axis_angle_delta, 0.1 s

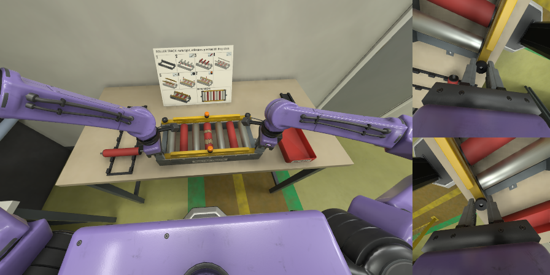R 382 -243 102, 0 0 -100, 96 -29 0, 27. L 379 166 102, 0 -1 -100, -98 -19 0, 25. Base. Head -4 57. Camera 120 -5 613, 54 -3 -84, -6 -100 0

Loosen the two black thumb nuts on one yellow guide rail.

right position: 0.0 0.1 0.0; rotation: 0.18 -0.27 -0.95 0.1; gripper: 3.7
left position: 0.0 0.1 0.0; rotation: 0.71 -0.04 -0.70 0.7; gripper: 4.0
